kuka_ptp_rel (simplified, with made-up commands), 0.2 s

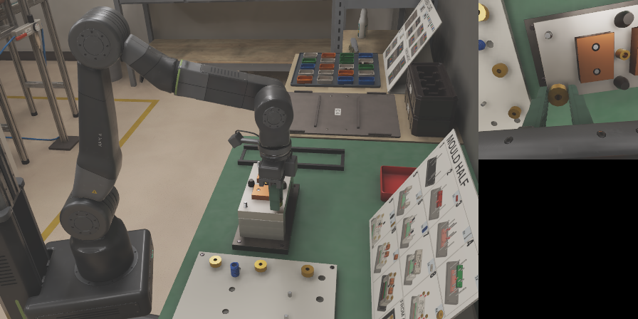R joints 8 23 83 0 74 -165, 498 -129 105, 0 0 -100, 40 92 0, 25. Torso joints 354. Camera 349 -964 742, 7 85 -53, 99 -13 -7

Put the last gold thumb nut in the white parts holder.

PTP_REL {A1 0.42, A2 -0.37, A3 -1.15, A4 0.01, A5 1.57, A6 15.57}
GRIP(0.2)
